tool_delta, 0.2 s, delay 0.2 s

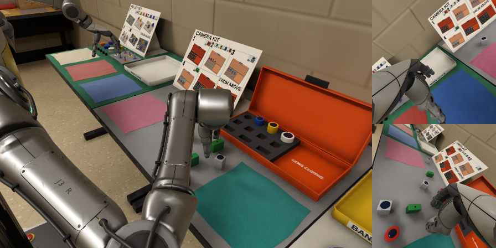R 60 488 604, 1 100 1, 8 -1 100, 47, tips 13 19 134, 26 82 136, 6 82 136, -11 43 71. L -388 406 1228, 0 100 0, -85 0 -53, 104, tips 9 10 133, 25 -112 135, 6 -113 135, -11 -113 131. Base. Camera 585, 0 56 83, 100 0 0

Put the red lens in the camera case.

R549442516501502479501t499500500i500500500r500500500 L500500500500500500500 B500500500
